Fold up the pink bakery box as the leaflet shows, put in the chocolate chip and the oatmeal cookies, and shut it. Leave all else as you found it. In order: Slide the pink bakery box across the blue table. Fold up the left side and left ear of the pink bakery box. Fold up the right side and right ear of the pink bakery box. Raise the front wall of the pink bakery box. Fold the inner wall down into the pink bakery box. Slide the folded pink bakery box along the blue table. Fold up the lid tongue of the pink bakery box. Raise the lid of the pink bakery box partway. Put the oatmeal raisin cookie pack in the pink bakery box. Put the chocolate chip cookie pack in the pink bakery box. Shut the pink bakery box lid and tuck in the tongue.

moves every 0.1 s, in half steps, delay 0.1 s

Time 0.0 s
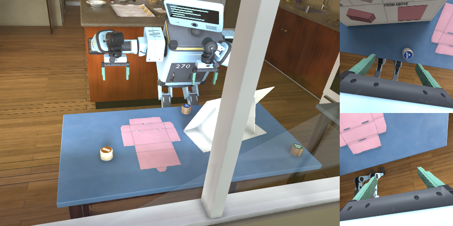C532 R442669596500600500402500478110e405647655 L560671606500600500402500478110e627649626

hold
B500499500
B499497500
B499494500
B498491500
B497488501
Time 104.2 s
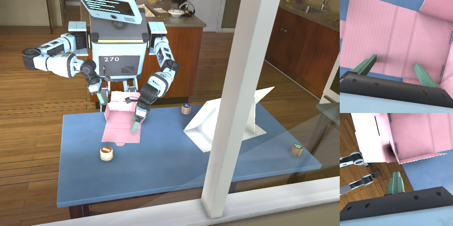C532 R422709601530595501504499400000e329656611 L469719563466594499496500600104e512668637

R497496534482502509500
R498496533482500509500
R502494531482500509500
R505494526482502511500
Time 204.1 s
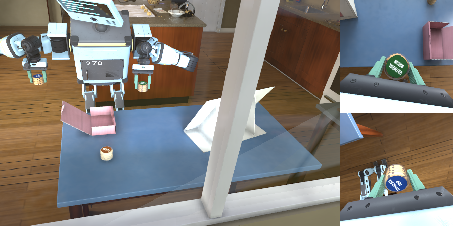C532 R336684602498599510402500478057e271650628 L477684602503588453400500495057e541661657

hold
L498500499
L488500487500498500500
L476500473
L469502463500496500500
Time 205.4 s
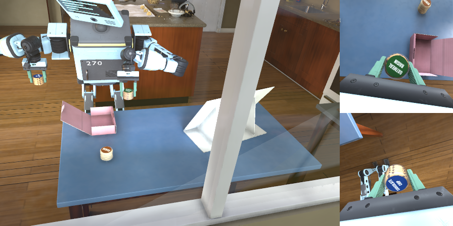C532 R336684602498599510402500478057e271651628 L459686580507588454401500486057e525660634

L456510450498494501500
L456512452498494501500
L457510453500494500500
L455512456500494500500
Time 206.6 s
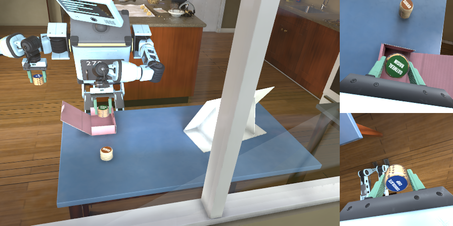C532 R336684602498599510402500478057e271651628 L432699553512589455403501476057e492662616

L496550491
L500548494
L501546496
L499544498
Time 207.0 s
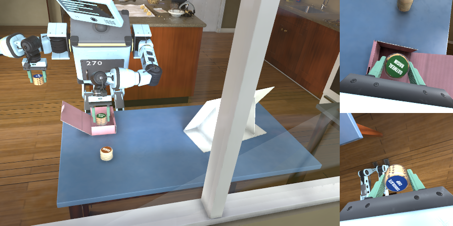C532 R336684602498599510402500478057e271651628 L430709551512589455403500476057e489668616

L500538500
L500522500
hold
hold
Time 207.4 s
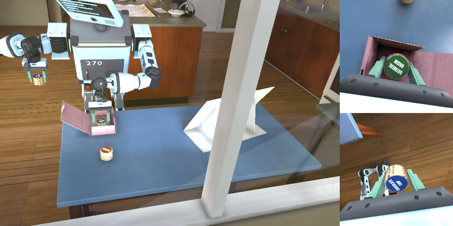C532 R336684602498599510402500478057e271651628 L430716551511588455403500476057e488672617

L500500500
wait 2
L500500500500498500500
hold
L501502502
hold
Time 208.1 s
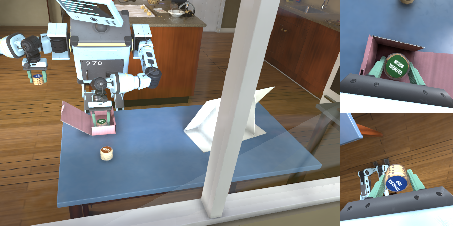C532 R336684602498599510402500478057e271651628 L430716550512588455403500475057e488672617

L501502502
L498502501
L499502502
L499502502
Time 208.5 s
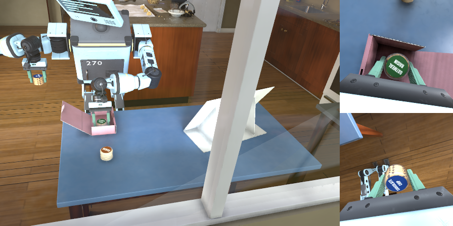C532 R336684602498599510402500478057e271651628 L430717551512588455403500475057e488673617

L500504500
L500504500
hold
hold
L500502500500500500513
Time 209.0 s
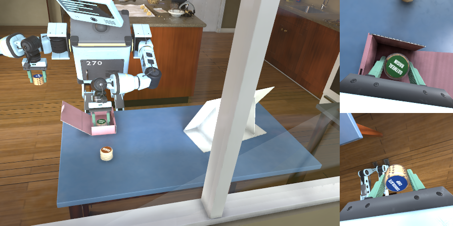C532 R336684602498599510402500478057e271651628 L430717551512588455403500475057e488673617

L500498500
L502484501
L501468504
L500462506
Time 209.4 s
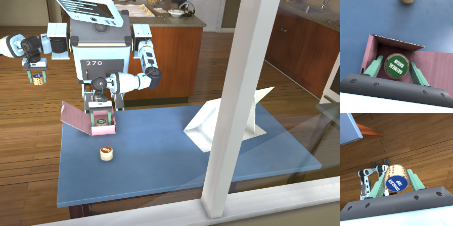C532 R336684602498599511402500478057e271651628 L430715551512588455403500475070e489673617

L500458506
L500452506
L498446509501500502497
L504452514
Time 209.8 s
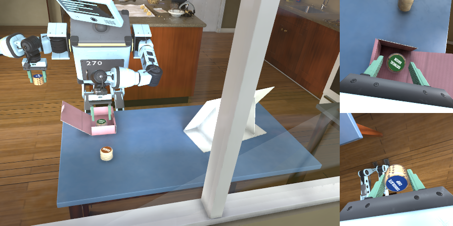C532 R336684602498599510402500478057e271651628 L430705553512588455403500475069e489669616

L513466517503500503497
L520480522507502511500
L527494524508502516497
L538502527511502520500e556510525
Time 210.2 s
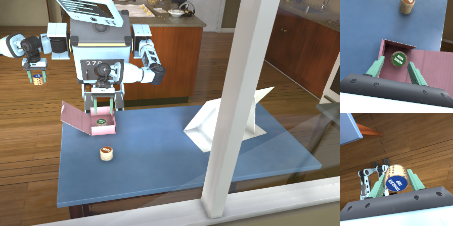C532 R336684602498599510402500478057e271651628 L432699556508590457403497476064e493667617

L547502529512504522497
L552500526512504522500
L554504525513504519497
L552504524513504519500
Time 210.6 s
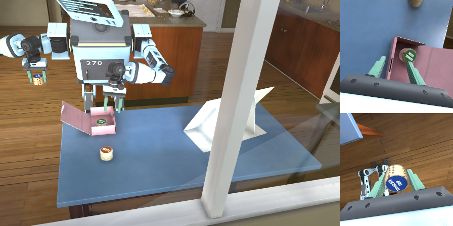C532 R336684602498599510402500478057e271650628 L443699562491593465404483477055e506670624

L550504524512504522497
L547500523512502522500
L544498519511502520497
L537500515511504518500
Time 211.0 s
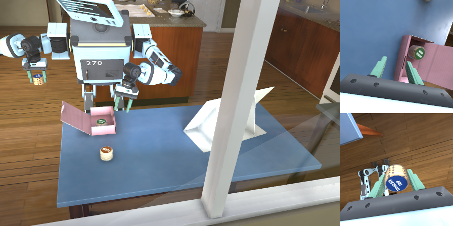C532 R336684602498599510402500478057e271650628 L454699567476594474407470477049e517673632

L530504513511504518497
L525508508509504518500
L520514507507506517497
L516518506507506517500
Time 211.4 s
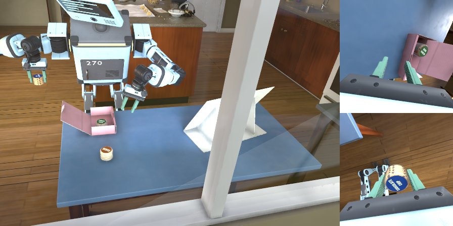C532 R336684602498599510402500478057e271650628 L460700570463591482411459478043e523676638

L514522507506504515497
L510520506505504513500
L508518506505504511497
L505510503
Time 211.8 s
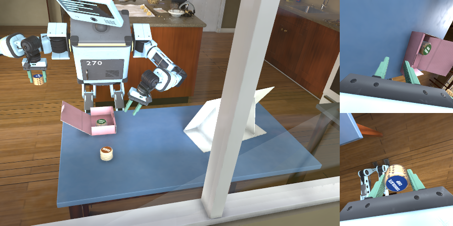C532 R336684602498599510402500478057e271650628 L463704571454588487415452479040e525680642

L502504501501500502497
hold
L500500500500500500497
hold
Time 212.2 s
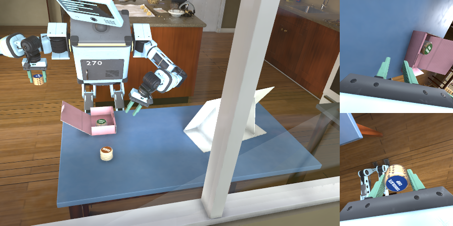C532 R336684602498599510402500478057e271650628 L463706571451586488416450479031e525681643

L500500500500500500497
R504500499
R518500497 L500500500500500500497
R536498495
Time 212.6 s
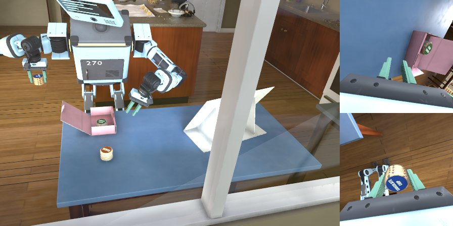C532 R337684601498599510402500478057e271651628 L463705571451586488416450479025e525681643

R550498493 L500500500500500500497
R556498494
R558500493500498500500 L500500500500500500497
R561502490e547496442
